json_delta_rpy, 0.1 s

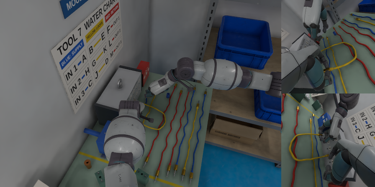R 752 -246 112, 40 -21 -89, 46 89 0, 12, tips 24 35 133, 26 81 135, 9 55 93. L 743 -79 50, 7 8 -99, -43 90 4, 2, tips 23 -39 134, 27 -68 136, 9 -56 78. Base. Camera 317 416 961, 43 -53 -73, -78 -62 0

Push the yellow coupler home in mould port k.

{"right": {"position": {"x": -0.1, "y": -0.1, "z": -2.0}, "grip": 0.11}, "left": {"position": {"x": 2.0, "y": 0.6, "z": -3.3}, "rotation": {"roll": 0.0, "pitch": 0.5, "yaw": 0.0}, "grip": 0.00}}
